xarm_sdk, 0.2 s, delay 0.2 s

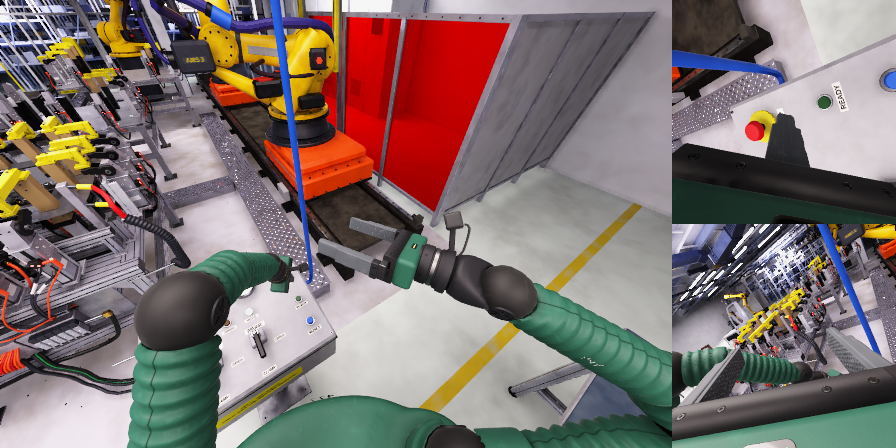R 399 -81 1438, 64 76 -7, 71 -63 -33, 110. L 592 68 1026, 42 -10 -90, -87 23 -43, 0. Camera 114 -17 1746, 71 -13 -69, -18 -98 0
right.set_servo_cartesian([398.9, -81.1, 1438.2, -101.8, -70.3, -29.0])
right.set_gripper_position(850)
left.set_servo_cartesian([592.2, 68.1, 1025.8, -154.6, 0.3, -104.8])
left.set_gripper_position(0)

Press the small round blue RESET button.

right.set_servo_cartesian([399.1, -80.8, 1438.1, -102.0, -70.4, -28.9])
left.set_servo_cartesian([504.0, 29.4, 1003.7, -156.5, 0.2, -111.2])
